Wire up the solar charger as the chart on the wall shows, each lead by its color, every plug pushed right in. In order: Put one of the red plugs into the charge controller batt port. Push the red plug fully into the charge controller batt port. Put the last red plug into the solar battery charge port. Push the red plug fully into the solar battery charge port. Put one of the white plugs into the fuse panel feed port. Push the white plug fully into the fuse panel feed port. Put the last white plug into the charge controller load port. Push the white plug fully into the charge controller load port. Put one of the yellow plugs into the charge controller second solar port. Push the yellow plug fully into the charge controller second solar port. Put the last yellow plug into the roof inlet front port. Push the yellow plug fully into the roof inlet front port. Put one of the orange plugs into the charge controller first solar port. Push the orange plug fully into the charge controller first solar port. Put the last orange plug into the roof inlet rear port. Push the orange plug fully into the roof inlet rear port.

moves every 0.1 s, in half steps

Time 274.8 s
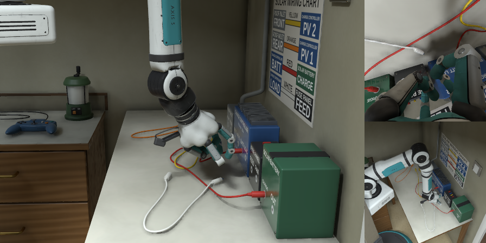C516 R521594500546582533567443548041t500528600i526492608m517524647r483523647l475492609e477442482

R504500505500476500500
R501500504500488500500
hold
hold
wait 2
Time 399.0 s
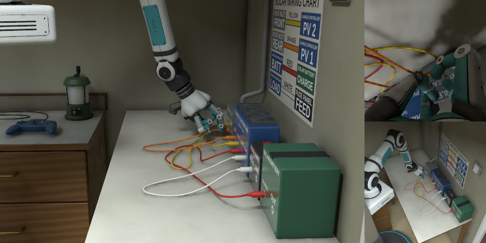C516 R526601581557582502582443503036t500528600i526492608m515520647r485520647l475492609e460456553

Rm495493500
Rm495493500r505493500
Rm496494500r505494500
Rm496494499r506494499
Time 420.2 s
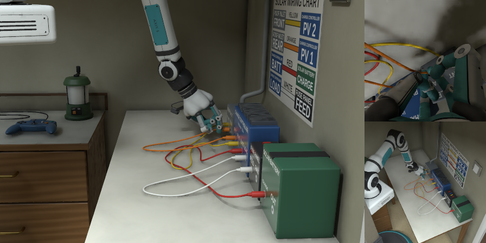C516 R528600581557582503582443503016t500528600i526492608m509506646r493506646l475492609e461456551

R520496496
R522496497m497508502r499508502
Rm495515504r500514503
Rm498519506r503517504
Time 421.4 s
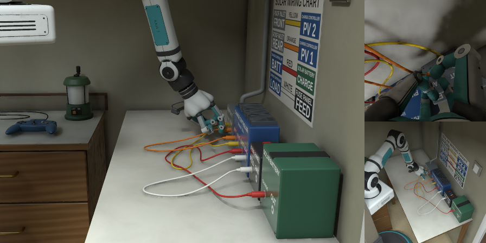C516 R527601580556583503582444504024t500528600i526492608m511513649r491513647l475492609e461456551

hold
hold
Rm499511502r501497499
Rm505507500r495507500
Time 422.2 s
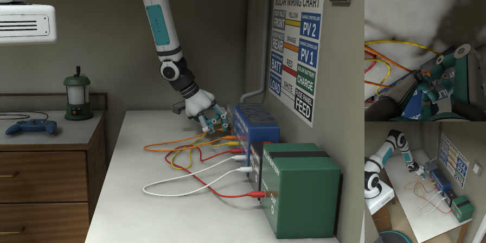C516 R529600581557582503582443503040t500528600i526492608m516523649r488524646l475492609e461456551

Rm499499501r499502501
Rm499497499r497498501
Rm500499498
Rr498498499
Rm501502499
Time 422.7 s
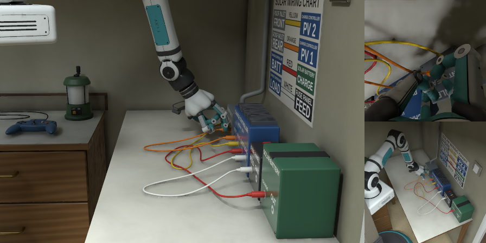C516 R529600581557582503582443503039t500528600i526492608m516522648r484523647l475492609e461456551

Rm501501499
Rr499500500
R498496499
R495488497
R491480497
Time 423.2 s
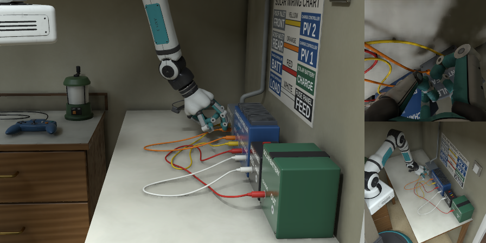C516 R528599581557582503582443503040t500528600i526492608m517523647r484523647l475492609e461455551

R481468493
R471454488
R456446478
R444444467
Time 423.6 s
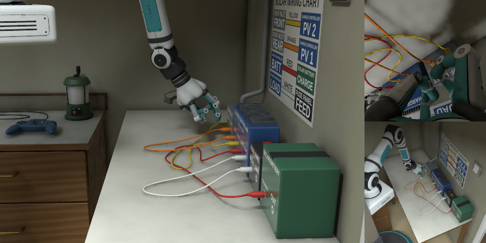C516 R520590578557582503582443503040t500528600i526492608m517523647r484523647l475492609e458445551

R433446458
R427450451
R426450447
R428452449
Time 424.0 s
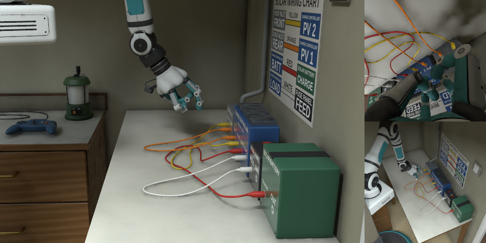C516 R505579568557582503582442503040t500528600i526492608m517523647r484523647l475492609e451431548

R434458453
R444464460
R460472470
R473482481
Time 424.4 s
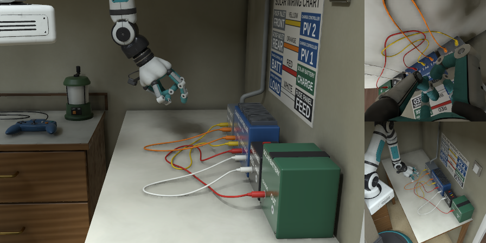C516 R494572560557582503582443503040t500528600i526492608m517523647r484523647l475492609e445421545

R486492489
hold
hold
hold
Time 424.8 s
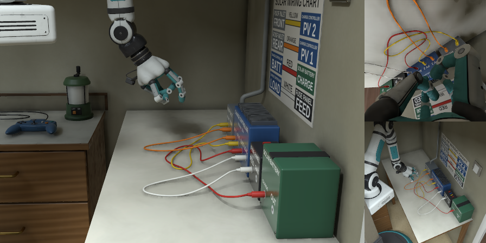C516 R493571560557582503582443503040t500528600i526492608m517523647r484523647l475492609e444420544

R499498496
hold
hold
hold
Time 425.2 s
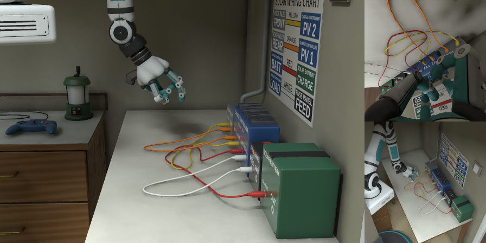C516 R493571560557582503582443503040t500528600i526492608m517523647r484523647l475492609e444420544

done
